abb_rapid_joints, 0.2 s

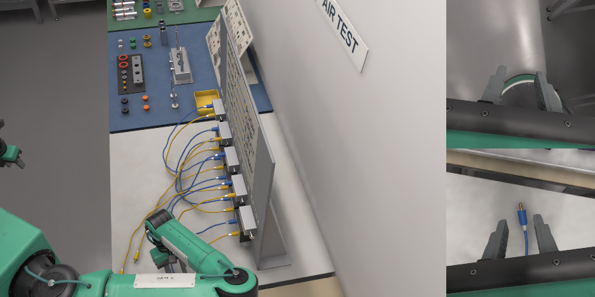R joints 95 64 -121 132 -104 90 10, 356 -354 63, -19 -32 -93, -86 51 0, 35. L joints 98 82 -105 143 70 -83 83, 394 347 163, 25 9 -96, 34 -94 1, 40. Torso joints 673. Base. Camera -95 -759 1355, 58 31 -76, 47 -88 0
T_ROB_R: MoveAbsJ [94.6,64.5,-121.4,131.8,-103.7,89.9,10.2], vmax, fine, tool0;
T_ROB_R: g_MoveTo 35.4;
T_ROB_L: MoveAbsJ [98.0,81.8,-104.9,143.3,69.7,-82.5,83.2], vmax, fine, tool0;
T_ROB_L: g_MoveTo 39.7;
Set_torso [673.2];
Set_base [0.0,0.0,0.0];

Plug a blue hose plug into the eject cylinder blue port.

T_ROB_R: MoveAbsJ [92.4,63.7,-122.1,130.6,-105.4,88.7,10.6], vmax, fine, tool0;
T_ROB_R: g_MoveTo 28.6;
Set_base [0.1,-0.1,0.0];
